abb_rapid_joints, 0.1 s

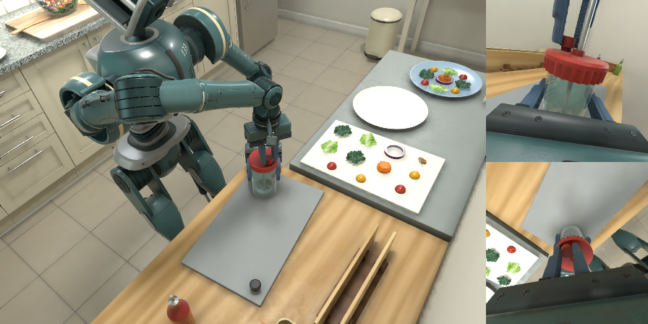R joints 121 9 -120 96 -59 66 111, 422 -1 1029, 1 0 -100, -63 -78 -1, 21. L joints 15 42 -55 117 -48 0 -97, 403 -1 947, 53 -85 0, -85 -53 0, 71. Torso joints 421. Base. Camera 791 -590 1715, -43 56 -71, 83 55 -7
T_ROB_R: MoveAbsJ [121.4,9.1,-119.7,96.2,-59.3,65.8,111.1], vmax, fine, tool0;
T_ROB_R: g_MoveTo 21.0;
T_ROB_L: MoveAbsJ [14.9,41.6,-54.6,117.1,-47.9,0.3,-96.7], vmax, fine, tool0;
T_ROB_L: g_MoveTo 70.6;
Set_torso [421.4];
Set_base [0.0,0.0,0.0];

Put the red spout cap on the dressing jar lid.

T_ROB_R: MoveAbsJ [121.2,9.0,-119.7,96.1,-59.2,65.9,110.9], vmax, fine, tool0;
T_ROB_R: g_MoveTo 0.0;
T_ROB_L: MoveAbsJ [14.8,41.6,-54.4,117.2,-48.0,0.5,-96.8], vmax, fine, tool0;
T_ROB_L: g_MoveTo 55.0;
